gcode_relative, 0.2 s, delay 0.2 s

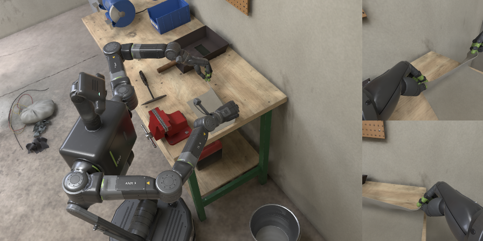R 461 356 1006, -6 67 -74, 79 49 38, 0, tips 10 48 122, 22 46 124, 1 51 127, -12 47 122, -28 49 110. L 312 533 1004, 34 -28 -90, -87 -45 -19, 0, tips 14 -43 124, 22 -54 127, 3 -49 126, -13 -47 121, -28 -49 109. Camera 710 -629 2144, -30 58 -76, 95 28 -16

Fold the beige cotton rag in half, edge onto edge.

T1 G91 G1 X-17.9 Y-15.1 Z-14.4 A-0.2 B1.2 C-2.2 S0.3
T2 G91 G1 X-18.0 Y-14.4 Z-15.0 A1.7 B-3.3 C-0.2 S0.0
